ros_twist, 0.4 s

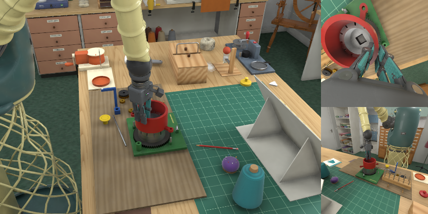R 532 -342 166, 3 2 -100, -82 -57 -4, 14. Base. Camera 218 -1276 919, 31 75 -58, 92 -38 0

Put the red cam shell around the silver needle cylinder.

twist: {linear: {x: 0.000, y: -0.001, z: -0.030}, angular: {x: 0.00, y: 0.00, z: 0.00}}
gripper: {position: 0.007}
cmd_vel: {linear: {x: 0.000, y: 0.000}, angular: {z: 0.000}}
